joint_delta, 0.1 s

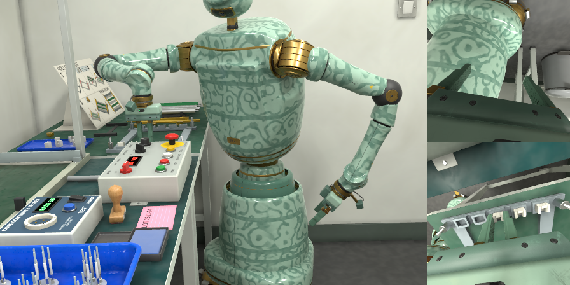R joints 103 38 -93 120 118 -105 76, 454 -128 796, -1 0 -100, 64 -77 0, 19. L joints -48 43 -19 96 141 -21 30, 28 258 485, 23 -59 -77, 93 37 -1, 110. Torso joints 167. Base. Camera 1360 1050 1165, -70 -67 -25, -68 73 -4

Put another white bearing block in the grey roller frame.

R496501500499494503498491 L499501500502500502500500 B500500500
